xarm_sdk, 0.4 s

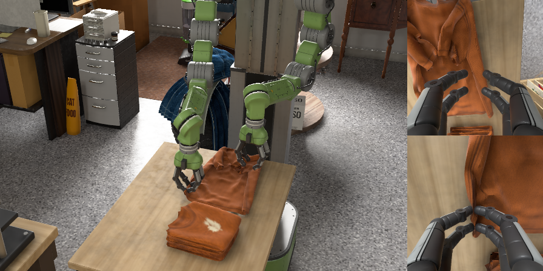R 547 -99 25, 0 0 -100, 0 100 0, 0, tips 18 -9 144, 18 6 143, -18 7 143, -18 -8 144. L 418 86 87, 0 -1 -100, 18 98 -1, 26, tips 19 21 147, 18 -21 147, -18 -21 147, -18 21 146. Base. Camera 1822 387 1024, -82 -28 -50, -33 94 1
right.set_servo_cartesian([546.8, -98.7, 24.9, 179.8, 0.0, -179.9])
right.set_gripper_position(0)
right.move_thumb(18.4, -9.3, 144.4)
right.move_index(18.4, 5.8, 143.2)
right.move_middle(-18.4, 7.0, 143.1)
right.move_ring(-18.4, -8.4, 143.9)
left.set_servo_cartesian([417.9, 86.5, 87.0, -179.7, 0.0, 169.8])
left.set_gripper_position(173)
left.move_thumb(18.7, 20.9, 146.6)
left.move_index(18.4, -20.8, 146.5)
left.move_middle(-18.4, -20.6, 146.7)
left.move_ring(-18.4, 20.7, 146.4)
base.move(0.0, 0.0, 0.0)

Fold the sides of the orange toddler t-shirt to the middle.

right.set_servo_cartesian([548.2, -73.8, 47.5, 179.8, -0.2, -180.9])
right.move_thumb(18.4, 11.6, 133.0)
right.move_index(18.4, -23.0, 125.2)
right.move_middle(-18.4, -21.8, 125.7)
right.move_ring(-18.4, 21.8, 125.3)
left.set_servo_cartesian([417.6, 86.5, 87.1, -179.7, 0.0, 169.8])
left.set_gripper_position(177)
left.move_thumb(18.7, 21.1, 146.6)
left.move_index(18.4, -21.2, 146.6)
left.move_middle(-18.4, -20.9, 146.8)
left.move_ring(-18.4, 21.0, 146.5)
